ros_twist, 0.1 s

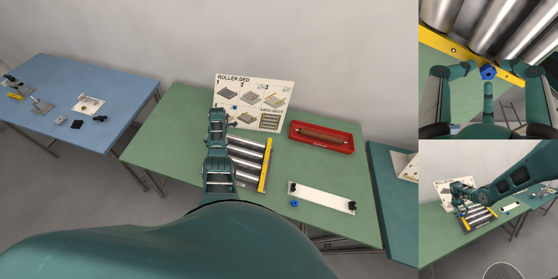R 564 175 86, -24 -4 -97, -96 -16 24, 49, tips 0 -33 153, 28 16 152, -28 16 152. Base. Camera 96 26 861, 52 21 -83, 37 -93 0

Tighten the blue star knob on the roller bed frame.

twist: {linear: {x: 0.001, y: 0.003, z: 0.000}, angular: {x: 0.00, y: 0.00, z: 0.00}}
gripper: {position: 0.048}
thumb: {thumb_x: 0.000, thumb_y: 0.015, thumb_z: 0.000}
index: {index_x: 0.000, index_y: 0.000, index_z: 0.000}
middle: {middle_x: 0.014, middle_y: -0.011, middle_z: -0.003}
cmd_vel: {linear: {x: 0.000, y: 0.000}, angular: {z: 0.00}}
